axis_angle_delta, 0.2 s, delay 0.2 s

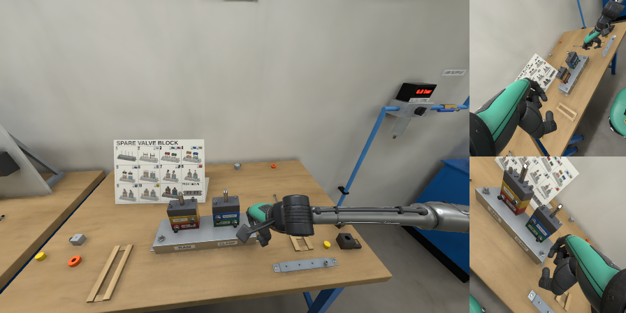R 403 -112 151, 0 0 -100, 97 26 0, 12, tips 17 28 107, 18 66 108, 7 44 74, -10 40 66, -21 39 60. L 270 328 446, 0 0 -100, -86 51 0, 12, tips 17 -28 106, 17 -67 108, 6 -44 74, -10 -40 66, -21 -39 59. Base. Camera 114 -11 601, 85 -10 -52, -11 -99 1

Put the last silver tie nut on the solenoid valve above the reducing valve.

right position: -2.1 -10.4 -4.6; rotation: 0.01 0.04 1.00 7.5; gripper: 1.3; thumb: 0.0 0.0 0.0; index: 0.0 0.0 0.0; middle: -0.1 -0.1 -0.1; ring: 0.0 0.0 0.0; little: 0.0 0.0 -0.1
left position: 0.0 0.1 0.0; rotation: 0.99 0.06 0.14 0.1; gripper: 1.2; thumb: 0.0 0.0 0.0; index: 0.0 0.0 0.0; middle: 0.0 0.0 0.1; ring: 0.0 0.0 0.0; little: 0.0 0.0 0.0
base: 0.0 0.0 0.0
